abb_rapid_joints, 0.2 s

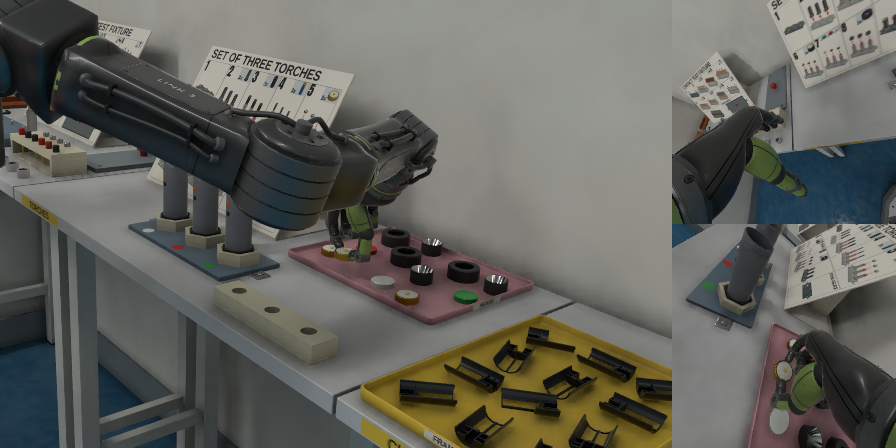R joints 22 70 -23 85 102 -67 -59, 444 -425 29, 1 0 -100, 58 81 1, 16, tips 17 24 107, 17 68 108, 6 44 66, -9 40 58, -21 40 52. L joints 87 67 -77 140 62 -86 72, 391 215 181, 0 -1 -100, -100 0 0, 96, tips 15 12 123, 21 -106 124, 4 -106 125, -13 -107 122, -28 -104 102. Torso joints 381. Base. Camera -523 -881 422, 85 42 -31, 46 -88 7
T_ROB_R: MoveAbsJ [21.8,69.9,-22.7,85.0,102.4,-66.6,-58.7], vmax, fine, tool0;
T_ROB_R: g_MoveTo 16.4;
T_ROB_R: Set_thumb [16.7,24.3,106.7];
T_ROB_R: Set_index [17.2,67.7,107.7];
T_ROB_R: Set_middle [6.3,43.6,65.5];
T_ROB_R: Set_ring [-9.5,39.9,58.3];
T_ROB_R: Set_little [-20.9,39.9,52.2];
T_ROB_L: MoveAbsJ [87.1,67.2,-77.1,139.9,61.9,-85.7,72.2], vmax, fine, tool0;
T_ROB_L: g_MoveTo 96.0;
T_ROB_L: Set_thumb [15.0,12.0,123.1];
T_ROB_L: Set_index [21.1,-105.7,124.2];
T_ROB_L: Set_middle [4.0,-106.2,125.3];
T_ROB_L: Set_ring [-12.6,-106.9,121.5];
T_ROB_L: Set_little [-28.1,-104.4,102.2];
Set_torso [380.6];
Set_base [0.0,0.0,0.0];

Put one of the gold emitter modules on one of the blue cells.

T_ROB_R: MoveAbsJ [24.0,72.9,-21.2,89.3,103.5,-69.4,-53.7], vmax, fine, tool0;
T_ROB_R: g_MoveTo 1.5;
T_ROB_R: Set_thumb [16.7,28.2,105.1];
T_ROB_R: Set_index [18.1,61.7,105.6];
T_ROB_R: Set_middle [6.3,43.7,63.2];
T_ROB_R: Set_ring [-9.5,40.8,56.7];
T_ROB_R: Set_little [-20.5,40.2,51.9];
